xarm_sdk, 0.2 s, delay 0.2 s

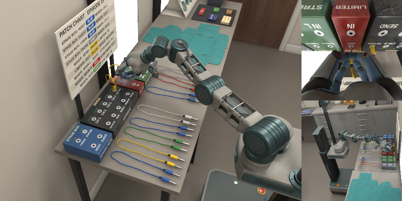R 758 -87 956, 68 0 -73, 52 71 48, 9, tips 0 -10 157, 9 0 157, 0 18 156, -19 0 156. Base. Camera 286 845 1758, 24 -69 -68, -94 -35 2
arm.set_servo_cartesian([757.9, -87.3, 956.2, 146.8, 28.7, 126.2])
arm.set_gripper_position(47)
arm.move_thumb(0.0, -9.9, 157.0)
arm.move_index(9.4, 0.0, 157.4)
arm.move_middle(0.0, 18.0, 155.6)
arm.move_ring(-19.4, 0.0, 156.2)
base.move(0.0, 0.0, 0.0)

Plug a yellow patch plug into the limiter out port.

arm.set_servo_cartesian([758.1, -88.6, 949.6, 146.8, 28.8, 126.1])
arm.set_gripper_position(0)
arm.move_thumb(0.0, -2.7, 154.2)
arm.move_index(-1.5, 0.0, 151.6)
arm.move_middle(0.0, 11.3, 152.6)
arm.move_ring(-12.6, 0.0, 153.0)
